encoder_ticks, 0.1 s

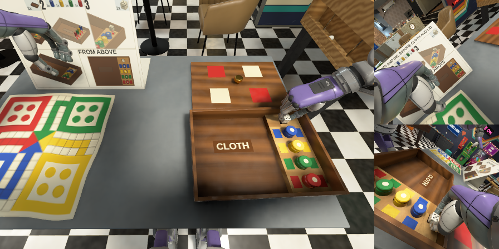R joints 99 78 -80 98 124 -69 -84, 424 -310 45, 0 5 -100, -3 100 5, 7, tips 15 31 123, 16 61 125, 7 45 62, -10 42 56. L joints 110 82 -67 117 77 -66 27, 498 328 182, 0 0 -100, -98 17 0, 39, tips 15 -20 124, 21 -74 125, 4 -74 125, -12 -75 122. Torso joints 346. Base. Head 0 60. Camera 176 0 428, 50 0 -87, 0 -100 0
3175,2935,1138,3161,3457,1259,1095,7,15,31,123,16,61,125,7,45,62,-10,42,56,3296,2987,1281,3382,2928,1293,2353,39,15,-20,124,21,-74,125,4,-74,125,-12,-75,122,346,0,0,2048,2049,2731

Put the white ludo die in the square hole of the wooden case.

3166,2932,1136,3156,3455,1267,1087,0,16,38,122,17,54,123,7,45,62,-10,42,56,3297,2987,1281,3383,2928,1293,2353,40,15,-19,124,21,-75,125,4,-74,125,-12,-75,122,346,0,0,2048,2049,2731
